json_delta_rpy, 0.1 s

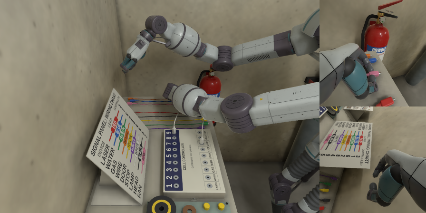R 908 -217 314, 54 -11 -83, 33 94 9, 8, tips 24 38 133, 26 79 135, 9 54 92. L 533 -372 0, -62 5 -78, 7 100 0, 0, tips 24 -42 132, 27 -72 135, 9 -54 91. Base. Camera 703 747 761, 5 -83 -56, -100 -4 -3

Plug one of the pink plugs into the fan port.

{"left": {"thumb": {"thumb_x": 0.1, "thumb_y": 1.3, "thumb_z": 0.6}, "index": {"index_x": -0.5, "index_y": -1.1, "index_z": 1.5}, "middle": {"middle_x": 0.0, "middle_y": -0.8, "middle_z": -2.0}}}
